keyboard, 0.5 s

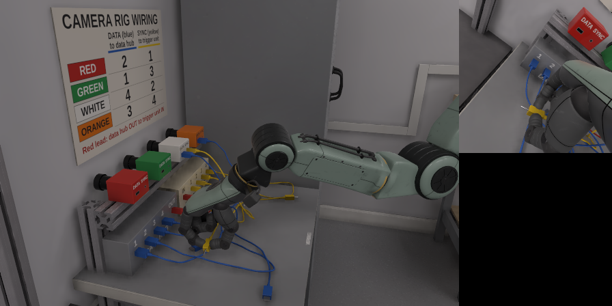R -46 454 632, 0 100 0, -95 0 32, 0, tips 22 43 128, 25 68 131, 8 54 76, -13 51 67. Camera 512, 0 36 93, 100 0 0

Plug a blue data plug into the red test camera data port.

> d82 f8 w30 k4 q27 l1
